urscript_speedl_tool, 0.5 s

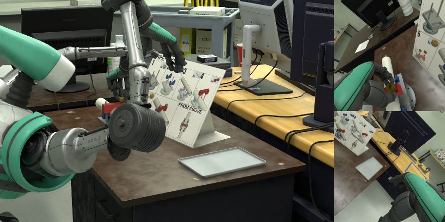R -26 315 1403, 0 100 0, 77 0 64, 96, tips 15 -12 123, 21 106 124, 4 106 125, -13 107 122, -28 104 102. L -162 552 1988, 1 100 1, 61 0 -79, 19, tips 14 -30 124, 24 -64 125, 6 -64 125, -10 -41 57, -22 -40 52. Base. Camera 700, 0 29 96, 100 0 0

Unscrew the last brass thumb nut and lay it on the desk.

speedl(in_tool([0.000, 0.000, 0.000, 0.00, 0.00, 0.00]), a=5) # right
rq_move(0) # right
set_thumb([0.000, 0.000, 0.000]) # right
set_index([0.000, 0.000, 0.000]) # right
set_middle([0.000, 0.000, 0.000]) # right
set_ring([0.000, 0.000, 0.000]) # right
set_little([0.000, 0.000, 0.000]) # right
speedl(in_tool([-0.001, -0.001, 0.001, 0.00, -0.01, 1.45]), a=5) # left
rq_move(171) # left
set_thumb([0.000, 0.019, 0.001]) # left
set_index([0.001, -0.012, 0.000]) # left
set_middle([0.000, -0.012, 0.001]) # left
set_ring([0.000, 0.000, 0.006]) # left
set_little([-0.001, 0.001, 0.005]) # left
set_base([0.000, 0.000, 0.000])
